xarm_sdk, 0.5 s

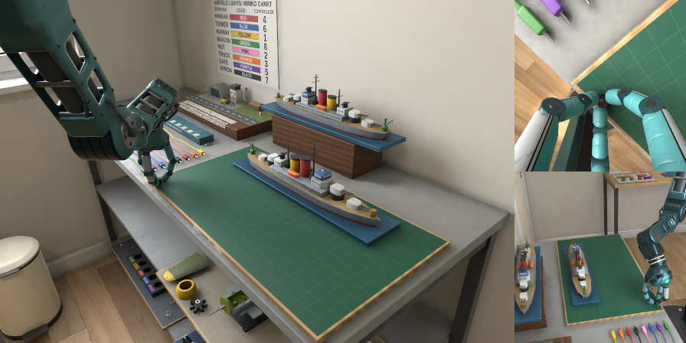R 328 369 28, 0 0 -100, 36 -93 0, 11, tips 0 -11 153, 14 8 153, -12 7 152. Base. Camera 57 -527 491, 49 74 -46, 82 -57 -5
arm.set_servo_cartesian([328.3, 368.9, 28.4, -179.9, 0.0, 21.4])
arm.set_gripper_position(63)
arm.move_thumb(0.0, -10.9, 152.7)
arm.move_index(14.4, 8.3, 152.5)
arm.move_middle(-12.1, 7.0, 151.6)
base.move(0.0, 0.0, 0.0)

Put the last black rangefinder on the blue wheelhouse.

arm.set_servo_cartesian([345.9, 346.6, 95.7, -179.9, 0.0, 16.1])
arm.set_gripper_position(0)
arm.move_thumb(0.0, -7.9, 151.4)
arm.move_index(10.4, 6.3, 151.0)
arm.move_middle(-10.8, 6.4, 150.9)
